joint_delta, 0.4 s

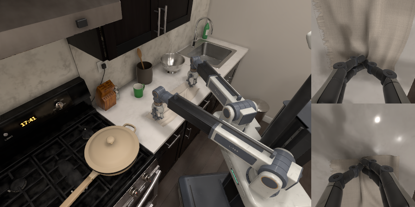R joints 79 90 147 -1 -92 146, 149 -723 18, -2 2 -100, -70 71 3, 0, tips 0 -8 146, 12 3 147, -12 4 147. L joints -50 90 266 0 -89 6, 491 -364 18, 1 -2 -100, -71 70 -2, 0, tips 0 7 146, 12 -3 147, -12 -5 147. Torso joints 665. Camera 610 447 952, -9 -71 -69, -99 11 2

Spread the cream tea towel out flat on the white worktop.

R505528492515495496500t500508497i500493497m500492497 L500522493498501500500t500491496i500507497m500507497
